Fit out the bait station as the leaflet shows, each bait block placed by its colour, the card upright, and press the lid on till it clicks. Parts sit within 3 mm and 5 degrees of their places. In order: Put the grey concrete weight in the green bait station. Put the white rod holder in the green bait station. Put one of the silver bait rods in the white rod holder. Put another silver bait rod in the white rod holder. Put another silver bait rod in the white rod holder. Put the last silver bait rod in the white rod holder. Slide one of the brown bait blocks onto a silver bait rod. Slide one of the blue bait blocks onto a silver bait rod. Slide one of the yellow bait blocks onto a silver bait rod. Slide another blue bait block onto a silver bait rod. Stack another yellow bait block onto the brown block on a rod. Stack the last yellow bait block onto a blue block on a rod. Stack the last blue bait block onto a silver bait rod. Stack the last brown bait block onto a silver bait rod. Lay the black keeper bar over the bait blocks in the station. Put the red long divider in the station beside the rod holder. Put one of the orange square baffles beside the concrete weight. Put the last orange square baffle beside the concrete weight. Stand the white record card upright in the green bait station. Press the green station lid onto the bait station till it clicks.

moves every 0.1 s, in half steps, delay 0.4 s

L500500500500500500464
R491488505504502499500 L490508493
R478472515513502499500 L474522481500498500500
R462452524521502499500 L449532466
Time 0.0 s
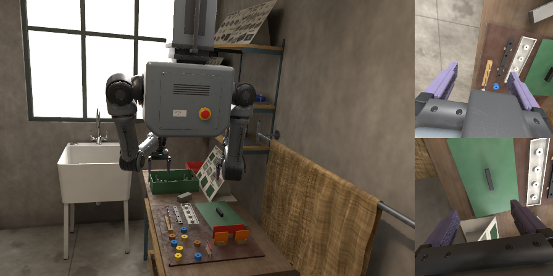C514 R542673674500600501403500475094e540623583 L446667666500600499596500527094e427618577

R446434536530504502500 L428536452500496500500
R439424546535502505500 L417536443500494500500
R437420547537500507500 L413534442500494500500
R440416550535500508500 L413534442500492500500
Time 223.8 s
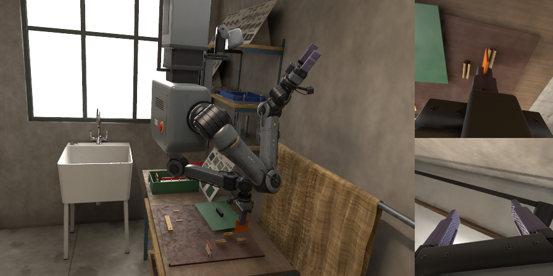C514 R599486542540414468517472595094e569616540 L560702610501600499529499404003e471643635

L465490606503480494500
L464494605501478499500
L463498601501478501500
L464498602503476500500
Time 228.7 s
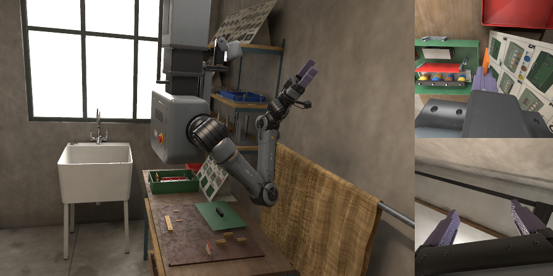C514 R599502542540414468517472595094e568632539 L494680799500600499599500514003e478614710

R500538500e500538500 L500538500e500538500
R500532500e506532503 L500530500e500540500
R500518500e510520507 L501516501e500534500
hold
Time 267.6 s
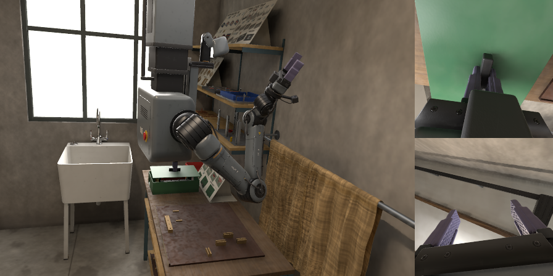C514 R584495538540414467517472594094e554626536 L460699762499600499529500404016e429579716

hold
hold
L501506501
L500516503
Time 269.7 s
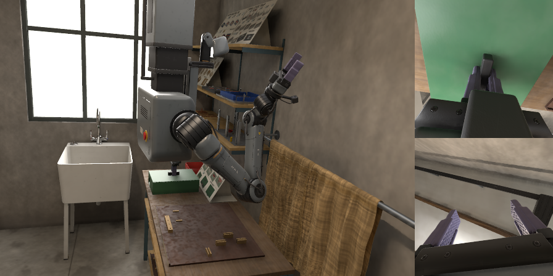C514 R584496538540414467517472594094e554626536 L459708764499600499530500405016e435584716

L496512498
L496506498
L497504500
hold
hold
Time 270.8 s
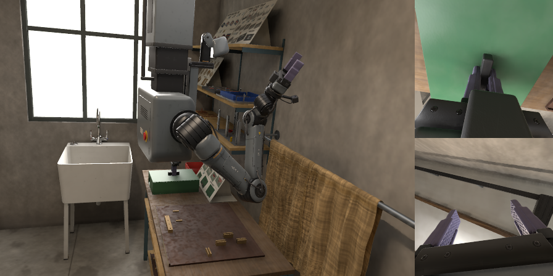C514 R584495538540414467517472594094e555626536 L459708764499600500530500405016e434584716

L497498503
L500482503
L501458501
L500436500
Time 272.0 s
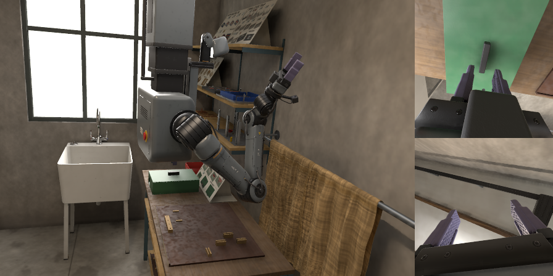C514 R584495538540414468517472595094e555626536 L459685764500600500530500405044e422572714

hold
L500500500
hold
hold
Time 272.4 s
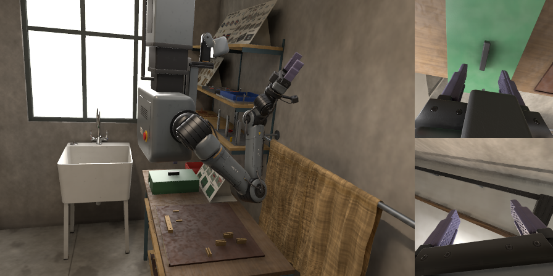C514 R584495538540414467517472594094e554626536 L459684764499600500530500405060e421572714

hold
hold
hold
hold
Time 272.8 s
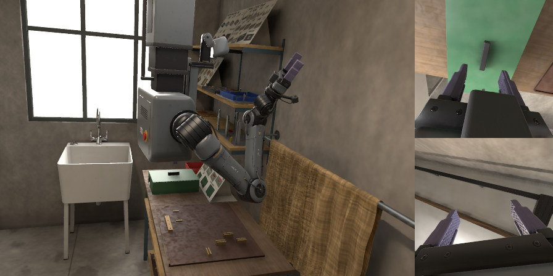C514 R584495538540414467517472594094e554626536 L459684764499600500530500405060e421572714

hold
hold
hold
hold
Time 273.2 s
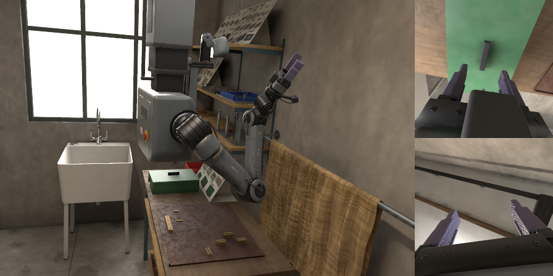C514 R584495538540414467517472594094e554626536 L459684764499600500530500405060e421572714

done
